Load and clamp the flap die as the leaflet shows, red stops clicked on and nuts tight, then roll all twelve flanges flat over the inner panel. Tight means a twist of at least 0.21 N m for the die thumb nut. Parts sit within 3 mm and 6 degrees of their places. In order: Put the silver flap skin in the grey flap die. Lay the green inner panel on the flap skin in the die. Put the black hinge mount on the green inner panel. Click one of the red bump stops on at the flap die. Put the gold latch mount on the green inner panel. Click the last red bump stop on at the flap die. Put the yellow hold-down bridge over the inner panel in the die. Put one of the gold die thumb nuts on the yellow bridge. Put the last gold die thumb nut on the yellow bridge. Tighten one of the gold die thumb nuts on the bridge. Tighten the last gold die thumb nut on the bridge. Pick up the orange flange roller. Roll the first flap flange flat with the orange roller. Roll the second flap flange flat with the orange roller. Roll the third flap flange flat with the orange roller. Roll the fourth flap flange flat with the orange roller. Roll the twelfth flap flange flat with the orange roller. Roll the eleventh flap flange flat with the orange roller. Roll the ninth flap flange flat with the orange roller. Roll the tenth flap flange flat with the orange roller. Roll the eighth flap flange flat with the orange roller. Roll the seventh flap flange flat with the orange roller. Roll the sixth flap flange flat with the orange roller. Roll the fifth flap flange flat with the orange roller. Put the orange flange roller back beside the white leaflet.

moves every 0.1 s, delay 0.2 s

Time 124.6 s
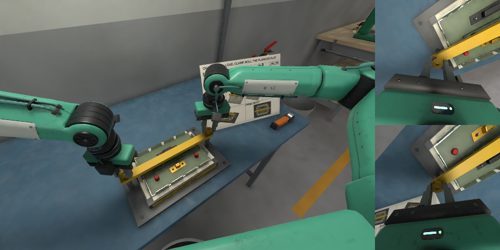C545 R521609352499600500400499501028e613549334 L453610305500600500597500477028e369522285 E490545

R499501498500558500500e498497501 L500499499500550500500e499509502
R499501498500559500500 L500499499500550500500
R499501498500559500500 L500499500500551500500e498506501
R499502499500558500500 L500499500500551500500
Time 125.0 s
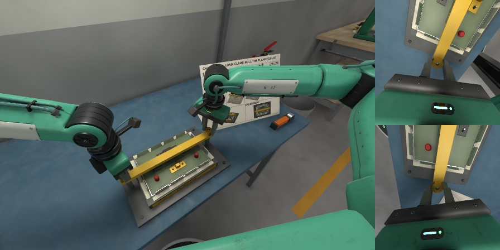C545 R521610352500600500434499575028e612548334 L452610306500600500557500418028e367525285 E490545

R499502499500558500500e498497501 L500499500500550500500e499506502
R499502499500559500500 L500499500500550500500
R499501499500559500500 L500499500500550500500e498506501
R499501499500559500500 L500499500500550500500
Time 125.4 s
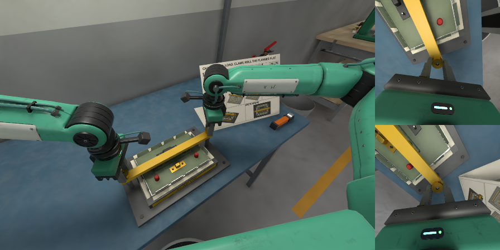C545 R521610352500600501513499599028e612547334 L452610306500600500487500401028e366528286 E490545

R499501500500558500500e498497501 L500499500500550500500e499506501
R499501500500558500500 L500499500500551500500
R499501500500559500500 L500500500500551500500e499505501
R499501500500559500500 L500499500500550500500
